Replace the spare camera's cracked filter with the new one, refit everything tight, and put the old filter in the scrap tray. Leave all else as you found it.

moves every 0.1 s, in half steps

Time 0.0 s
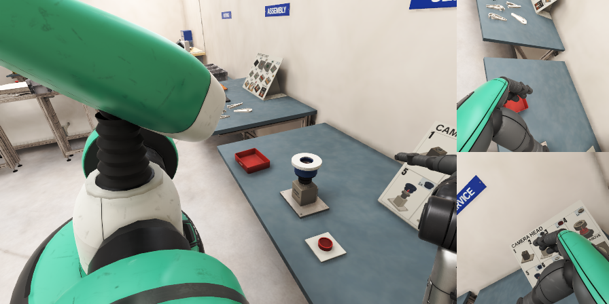C529 R586558338507524597600496494096t515488623i521606624m504606625r487607622l472604602e528621260 L489560452591540490508459409096t515512623i521394624m504394625r487393622l472396602e399599420

hold
B500502506
B499508520
B497516538
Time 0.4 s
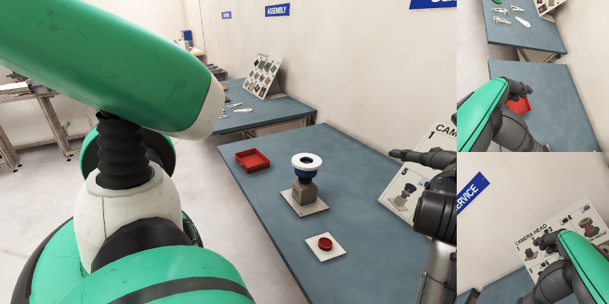C529 R584558345503524597600496498096t515488623i521606624m504606625r487607622l472604602e529621263 L484559455591540494512460409096t515512623i521394624m504394625r487393622l472396602e395599420

R495498507 B496521552
B495524560
L497500502 B496523559
B496520549
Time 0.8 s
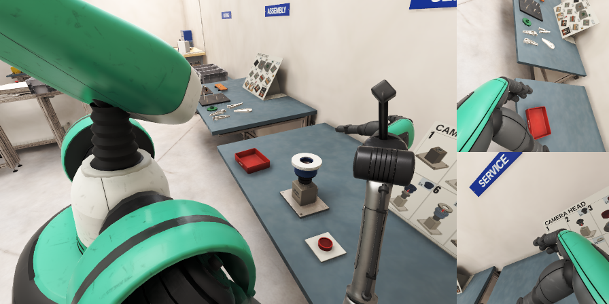C529 R570557377487525596599496514096t515488623i521606624m504606625r487607622l472604602e530621284 L453560468591540509526459413096t515512623i521394624m504394625r487393622l472396602e373599418

B498513533
B499506515
hold
hold
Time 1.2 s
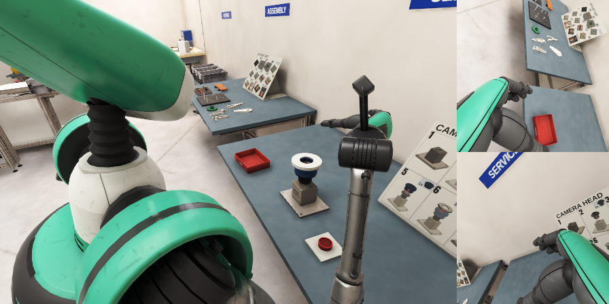C529 R567558383483524596598496518096t515488623i521606624m504606625r487607622l472604602e530621292 L446560470591540513530459414096t515512623i521394624m504394625r487393622l472396602e366599416

hold
hold
hold
hold
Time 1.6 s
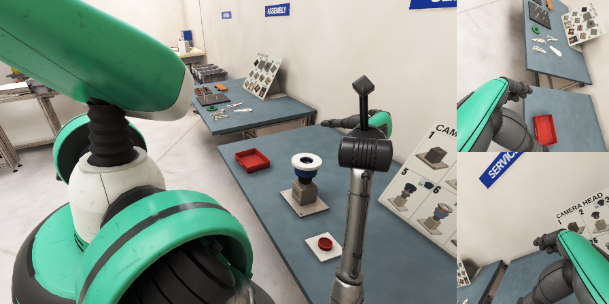C529 R567558383483525595598496518096t515488623i521606624m504606625r487607622l472604602e530621292 L445560470591540513530459414096t515512623i521394624m504394625r487393622l472396602e366599416

hold
hold
Li499500500m500508500r500502501
Li497500500m500530494r500525500l501510505
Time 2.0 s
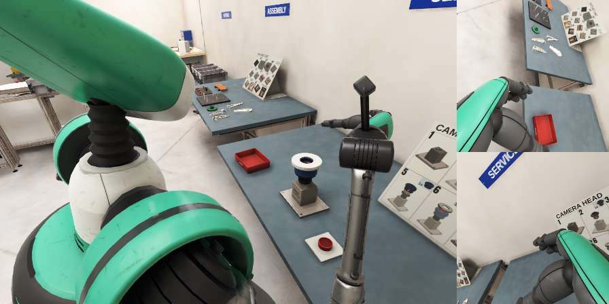C529 R567558383483524596598496518096t515488623i521606624m504606625r487607622l472604602e530621292 L446560470591540513530459414096t515512623i520394624m504400625r487396622l472396602e366599416

Li495500500m501552474r501555484l504540505
Li495500500m502549454r502558458l507562483
Lm502527459r502535448l506549456
Lr501511468l503521458
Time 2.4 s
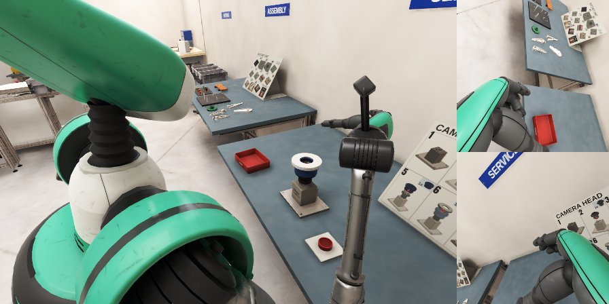C529 R567558383483524596598496518096t515488623i521606624m504606625r487607622l472604602e530621292 L446560470591540513530459414072t515512623i515395624m506455578r489460574l479462574e366599416

Lm500502493l500501479
Lm500501498r501500498l500500494
Lr501500498l501500498
Lr500500498l501500498
Lr500500498l500500498
Lr500500498l500500498
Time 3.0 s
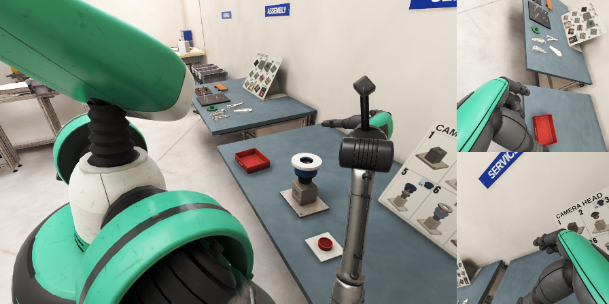C529 R567558383483524596598496518096t515488623i521606624m504606625r487607622l472604602e530621292 L446560470591540513530459414072t515512623i515395624m506457575r490460568l479461561e366599416

R500516504501500502500t500501500r500497500l500498501 L511498507505504501500t500495502i500510502r500499498
R501554518502498503500t500509502i500495501m500497500 L533494525516514507500t500490502
R497584527501496506500t500501500i500499500m500498500r500499500l500499500 L552494539525522511500t500492501i500508501r500500499
R488596528502496508500t500500501i500499500m500497500r500499500l500499500 L560494544528526512500t500495500i500504500
